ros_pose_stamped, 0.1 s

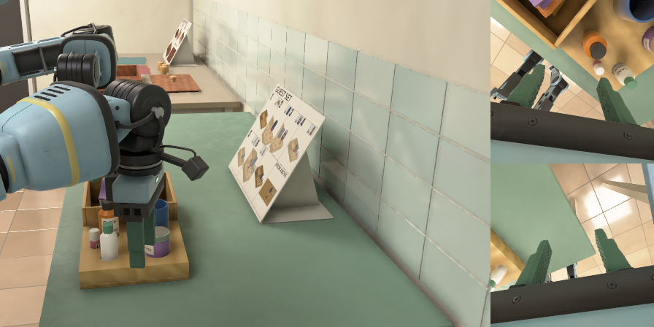R 522 -299 1006, 1 0 -100, -13 -99 0, 59. L 369 96 984, 0 0 -100, 60 -80 0, 70. Base. Camera 598 -1041 1391, 9 94 -33, 100 -9 2
right_pose: {position: {x: 0.5221, y: -0.2991, z: 1.0064}, orientation: {x: -0.998, y: 0.067, z: -0.003, w: 0.001}}
right_gripper: {position: 0.0589}
left_pose: {position: {x: 0.3692, y: 0.0958, z: 0.9839}, orientation: {x: -0.948, y: -0.318, z: 0.000, w: 0.002}}
left_gripper: {position: 0.0702}
base: {forward: 0.0000, left: 0.0000, turn_left: 0.000}

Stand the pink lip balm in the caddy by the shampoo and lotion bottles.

right_pose: {position: {x: 0.5224, y: -0.2994, z: 1.0061}, orientation: {x: -0.998, y: 0.068, z: -0.003, w: 0.001}}
left_pose: {position: {x: 0.3655, y: 0.1052, z: 0.9899}, orientation: {x: -0.948, y: -0.318, z: 0.002, w: 0.005}}
